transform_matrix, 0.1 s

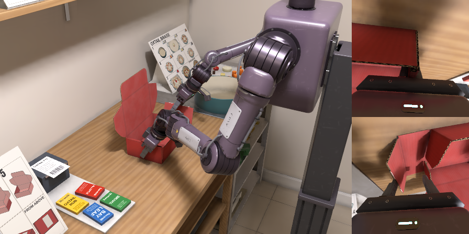R 558 -221 84, 49 16 -86, -6 99 15, 66. L 538 83 27, 49 3 -87, -7 100 0, 9. Base. Camera -134 1123 885, 40 -78 -49, -88 -47 2
right matrix: -0.868 -0.057 0.493 0.558 0.026 0.987 0.159 -0.221 -0.496 0.151 -0.855 0.084; gripper: 0.066
left matrix: -0.869 -0.074 0.489 0.538 -0.066 0.997 0.034 0.083 -0.490 -0.003 -0.872 0.027; gripper: 0.009
base: 0.000 0.000 0.000

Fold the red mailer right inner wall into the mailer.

right matrix: -0.868 -0.057 0.493 0.557 0.026 0.987 0.160 -0.210 -0.495 0.152 -0.855 0.074; gripper: 0.036
left matrix: -0.863 -0.077 0.500 0.538 -0.068 0.997 0.035 0.081 -0.501 -0.004 -0.865 0.023; gripper: 0.007
